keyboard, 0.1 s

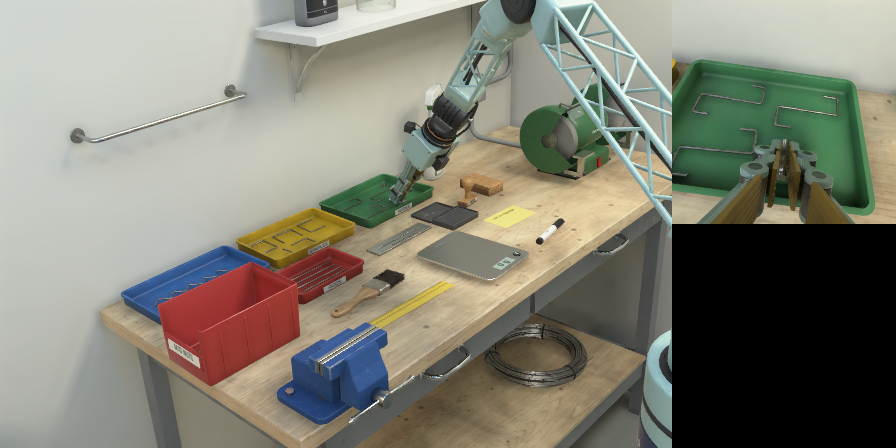R 113 839 2005, -41 82 40, 70 0 71, 8. Base. Camera 873, -3 42 91, 100 7 0

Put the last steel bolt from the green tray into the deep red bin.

> r7 x8
